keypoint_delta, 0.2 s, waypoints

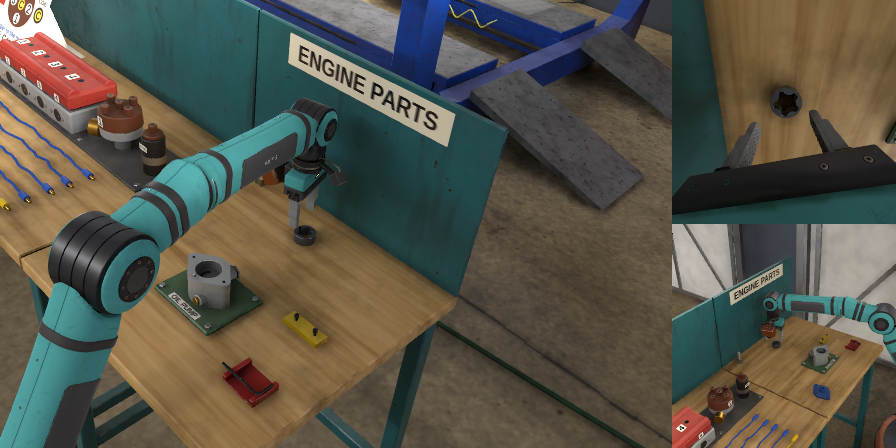R 26 867 1187, 0 100 0, -44 0 -90, 68. Camera 930, 7 60 80, 99 -11 0

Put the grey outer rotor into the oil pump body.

R506509489501500499501499499
